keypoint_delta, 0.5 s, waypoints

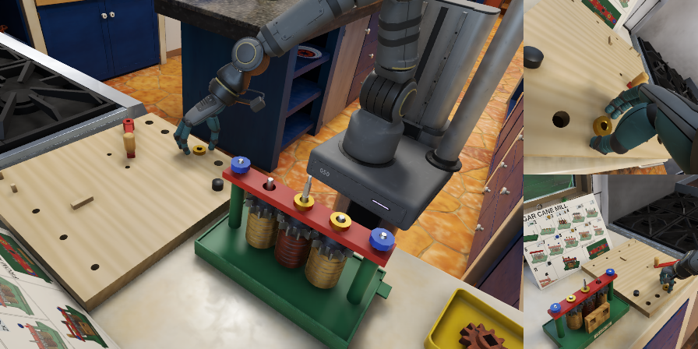R -85 431 637, 0 100 0, -92 0 -39, 40, tips 13 13 105, 18 66 105, 4 66 105. Base. Camera 471, 7 61 79, 99 -11 0

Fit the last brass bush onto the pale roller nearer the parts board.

R500501499484501493515501506t500509500i500491500m500491500 B500500500
